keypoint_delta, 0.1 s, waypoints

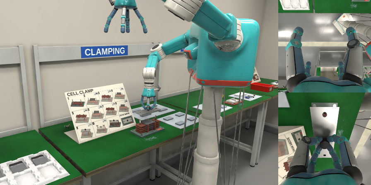R 64 457 1382, 0 100 0, -7 0 -100, 20, tips 0 -17 123, 17 0 123, 0 16 123, -16 0 122. L -50 -2 907, 0 100 0, 7 0 100, 126, tips 0 73 123, 73 0 123, 0 -73 123, -73 0 123. Base. Camera 614, 0 25 97, 100 -2 0

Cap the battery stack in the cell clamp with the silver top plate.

R500533500500501485502501514t500514493i478500487m500477486r519500489 L500500500500500500500500500 B500500500
